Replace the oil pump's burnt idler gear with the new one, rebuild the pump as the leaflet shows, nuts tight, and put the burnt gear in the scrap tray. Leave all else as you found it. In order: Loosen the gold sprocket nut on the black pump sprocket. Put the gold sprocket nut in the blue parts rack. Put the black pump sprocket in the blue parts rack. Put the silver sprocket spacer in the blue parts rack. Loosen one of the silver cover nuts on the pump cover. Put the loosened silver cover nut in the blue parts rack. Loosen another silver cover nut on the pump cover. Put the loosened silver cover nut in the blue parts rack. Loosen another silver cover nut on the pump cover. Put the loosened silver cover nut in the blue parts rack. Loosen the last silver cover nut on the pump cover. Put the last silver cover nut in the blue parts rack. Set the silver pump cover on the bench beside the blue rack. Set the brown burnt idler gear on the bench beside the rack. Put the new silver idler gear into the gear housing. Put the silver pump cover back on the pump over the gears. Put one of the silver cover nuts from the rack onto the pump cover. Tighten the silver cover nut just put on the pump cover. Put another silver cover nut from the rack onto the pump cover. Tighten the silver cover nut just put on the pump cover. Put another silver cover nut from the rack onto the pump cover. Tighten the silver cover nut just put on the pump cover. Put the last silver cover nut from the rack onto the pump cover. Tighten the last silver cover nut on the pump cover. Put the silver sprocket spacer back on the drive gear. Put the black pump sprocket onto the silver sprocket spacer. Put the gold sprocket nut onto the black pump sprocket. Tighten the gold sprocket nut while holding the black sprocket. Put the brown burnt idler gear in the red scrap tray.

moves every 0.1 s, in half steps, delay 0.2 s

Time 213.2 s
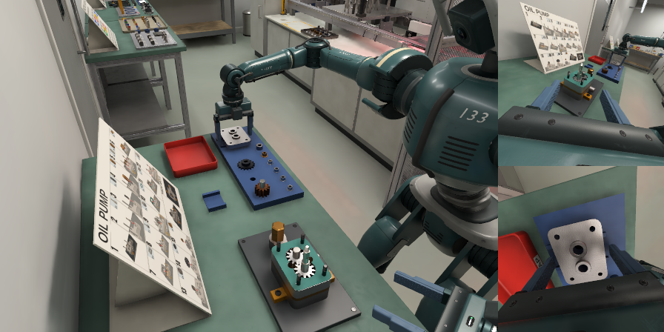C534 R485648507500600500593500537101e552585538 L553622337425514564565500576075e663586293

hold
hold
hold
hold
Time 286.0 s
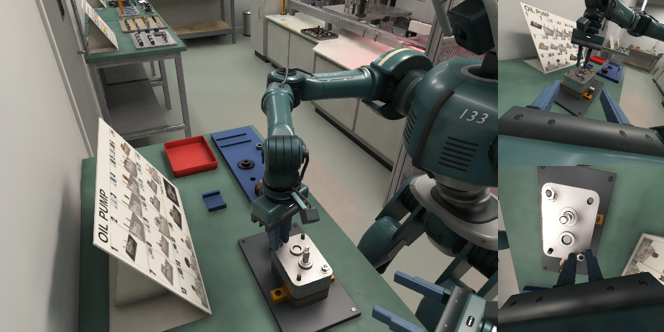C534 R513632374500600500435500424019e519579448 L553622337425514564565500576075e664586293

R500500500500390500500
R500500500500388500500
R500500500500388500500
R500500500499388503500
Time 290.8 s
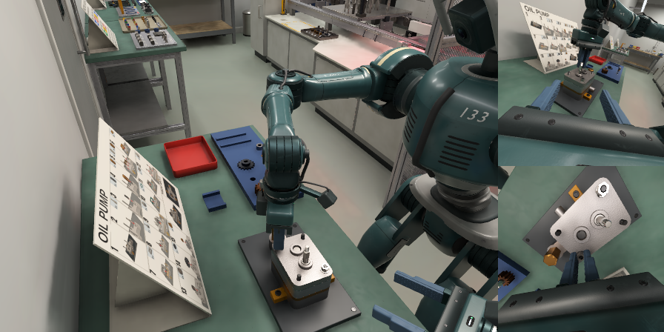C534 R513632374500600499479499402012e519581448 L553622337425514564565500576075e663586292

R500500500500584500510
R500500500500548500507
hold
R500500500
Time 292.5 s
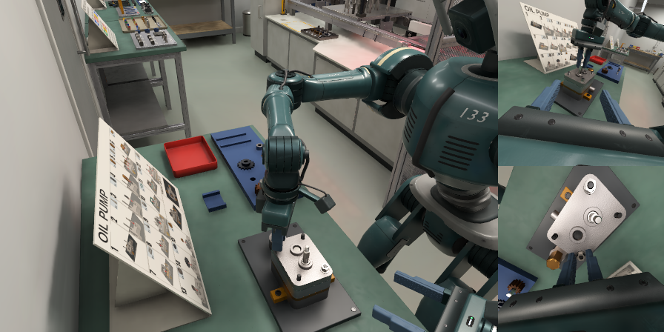C534 R513632374500600500484500401019e519581448 L553622337425514564565500576075e663586292

R500500500498388501500
R498500501501388502500
R500500500501388502500
R502500499500388500500
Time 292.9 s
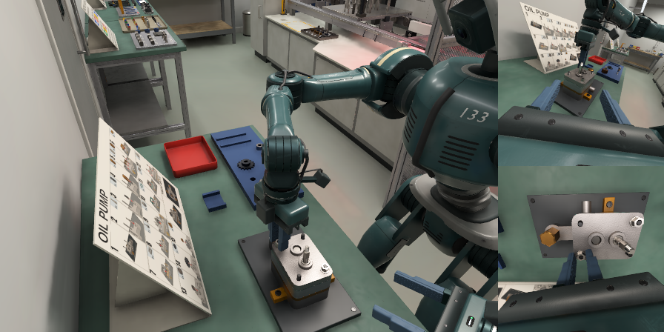C534 R513632374500600500564500424019e519581448 L553622337425514564565500576075e663586292

R500500500500388500500
R500502500500388500500
R500502500500388500500
R500500500498388501500
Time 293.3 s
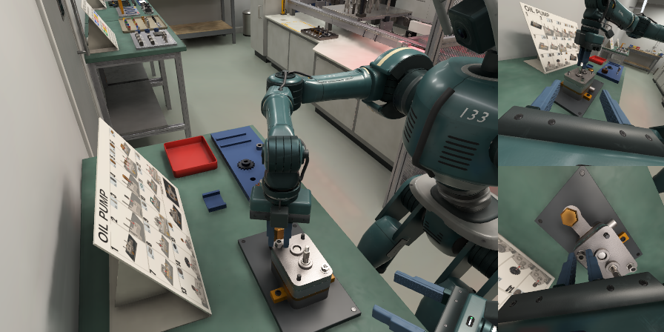C534 R513633374500600500600500510019e519582448 L553622337425514564565500576075e663586292

R500498500498388501500
R500500500501388502500
R500500500501388502500
R500500500500386500500
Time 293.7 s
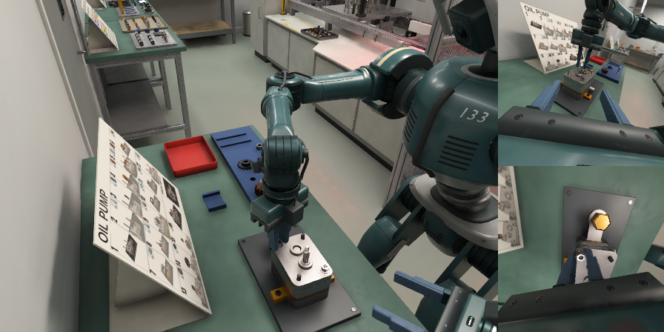C534 R513632374500600500566500575019e519582448 L553622337425514564565500576075e663586292

R500500500500388500500
R500500500500388500500
R500500500501388502500
R500500500501388502500
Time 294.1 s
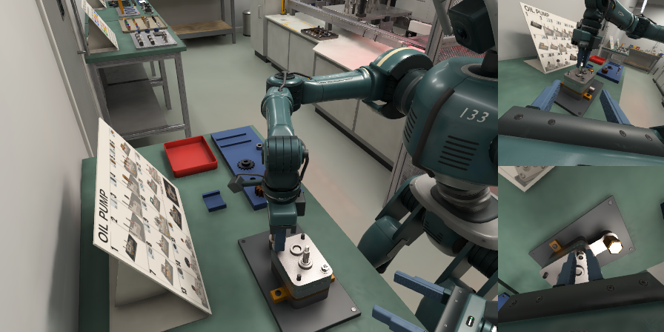C534 R513633374500600500486500599019e519582448 L553622337425514564565500576075e663586292

R500500500500396500500
R498500501500430500500
R498500501500466500487
R500500500
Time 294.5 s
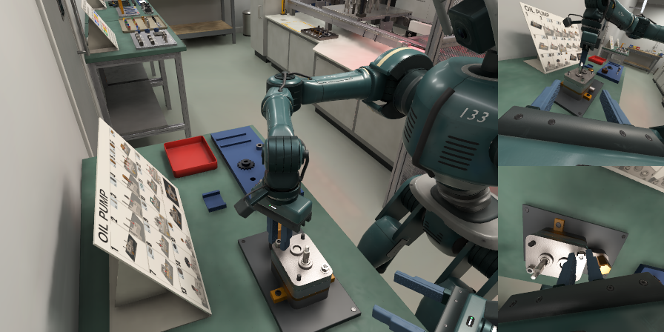C534 R513632374500600500419500559019e519582448 L553622337425514564565500576075e663586292

hold
hold
R500500500500508500500
R500500500500550500500
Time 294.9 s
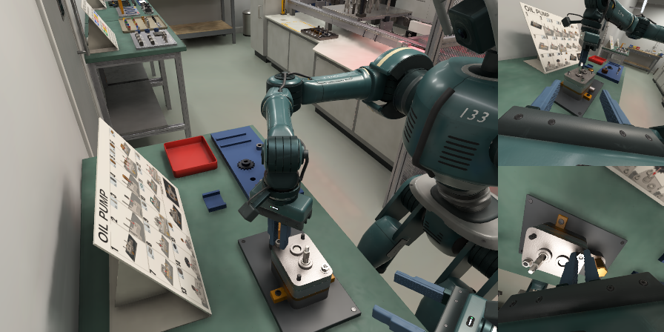C534 R513633374500600500414500552012e519582448 L553622337425514564565500576075e663586293

R498500501500594500500
R498500501500612500500
R500500500500614500500
R500500500500616500500
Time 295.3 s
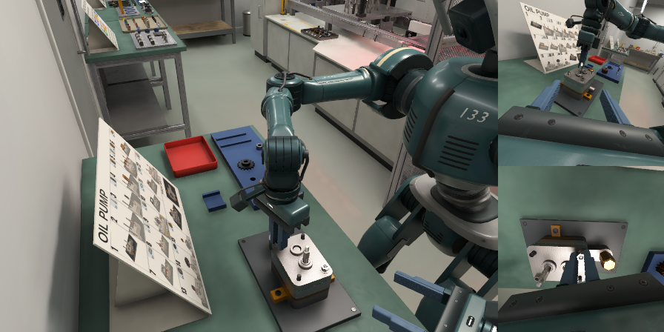C534 R513633374500600500458500591012e519582448 L553622337425514564565500576075e663586293

R500500500499616498500
R500500500499616498500
R500500500499618498500
R500500500500616500500
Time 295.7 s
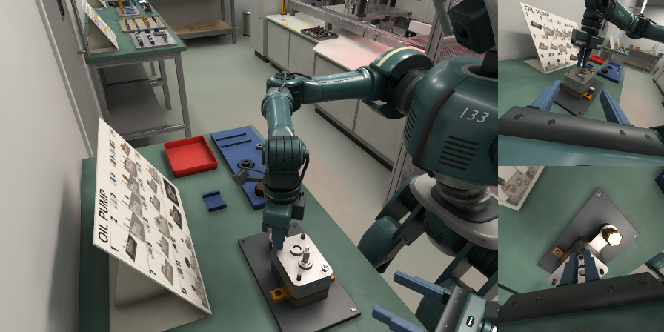C534 R513633374500600500534500594012e519582448 L553622337425514564565500576075e663586292

R500500500500614500500
R500500500499616498500
R500500500499618498500
R500500500500616500500
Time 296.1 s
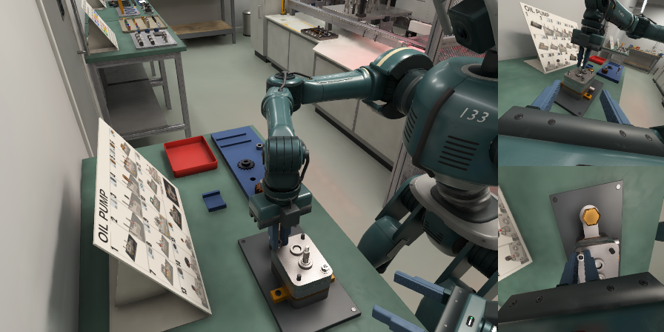C534 R513633374500600500595500532012e519582448 L553622337425514564565500576075e663586292

R500500500502614499500
R500500500499614498500
R500500500499616498500
R500500500500618500500e501490497
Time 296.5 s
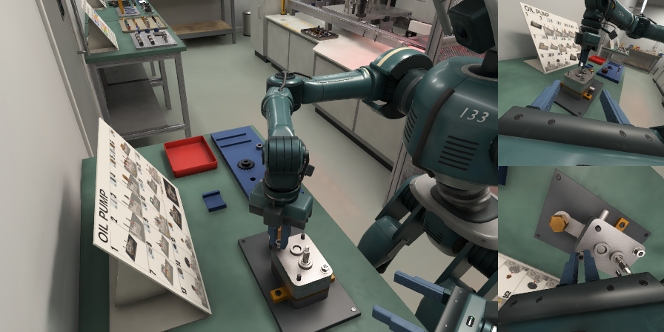C534 R513633374500600500585500447012e519582448 L553622337425514564565500576075e663586292

R500500500502616499500
R500500500501616497500
R498500501499616498500
R498500501500616500500
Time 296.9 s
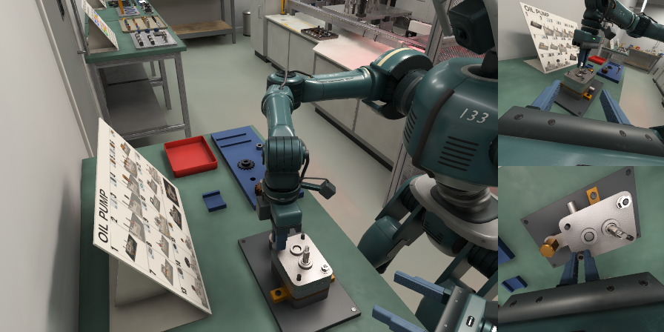C534 R513633374500600500512500401012e519581448 L553622337425514564565500576075e663586293

R498500501500614500500
R500500500500602500500
R500500500500586500510
R500500500500548500507
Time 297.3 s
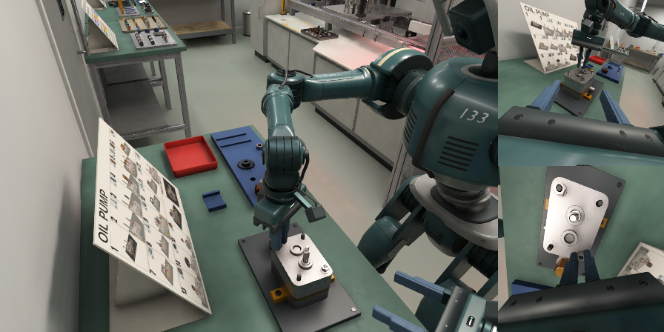C534 R513633374500600500431500427012e519580448 L553622337425514564565500576075e664586293

R500500500500516500500
hold
hold
hold
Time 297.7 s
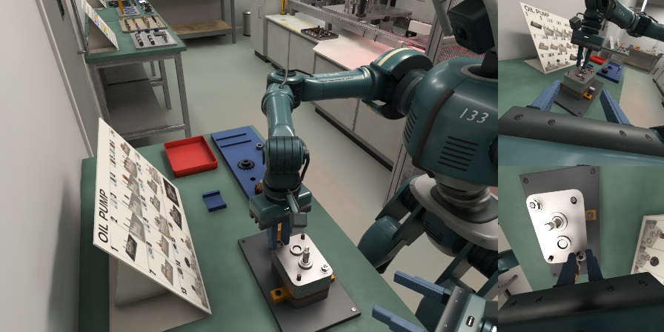C534 R513633374499600500412499452019e519580448 L553622337425514564565500576075e663586293

R500500500500452500500
R500500500500404500500
R498500501500388500500
R498500501500388500500
R500500500501388502500
